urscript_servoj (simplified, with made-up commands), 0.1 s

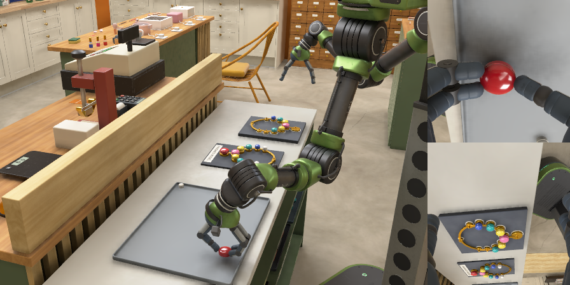R joints 9 42 76 35 -93 153, 700 -229 992, -14 22 -97, -84 -54 0, 126, tips 0 -75 146, 12 74 147, -12 74 147. L joints 98 19 91 32 -92 121, 58 736 845, -6 -4 -100, 84 54 -7, 28, tips 0 23 130, 12 -22 130, -12 -22 131. Torso joints 595. Base. Camera -712 1380 1608, 72 -57 -41, -62 -79 0
right: servoj([0.1621, 0.7278, 1.3309, 0.6168, -1.6147, 2.6726])
right: rq_move(0)
right: set_thumb([0.000, -0.075, 0.146])
right: set_index([0.012, 0.074, 0.147])
right: set_middle([-0.012, 0.074, 0.147])
left: servoj([1.7142, 0.3246, 1.5900, 0.5645, -1.6139, 2.1176])
left: rq_move(198)
left: set_thumb([0.000, 0.023, 0.130])
left: set_index([0.012, -0.022, 0.130])
left: set_middle([-0.012, -0.022, 0.131])
set_torso([0.595])
set_base([0.000, 0.000, 0.0000])

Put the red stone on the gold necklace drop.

left: servoj([1.7236, 0.3202, 1.6043, 0.5674, -1.6283, 2.1164])
left: rq_move(206)
left: set_thumb([0.000, 0.022, 0.129])
left: set_index([0.012, -0.019, 0.129])
left: set_middle([-0.012, -0.020, 0.130])
set_base([0.000, 0.000, -0.0002])
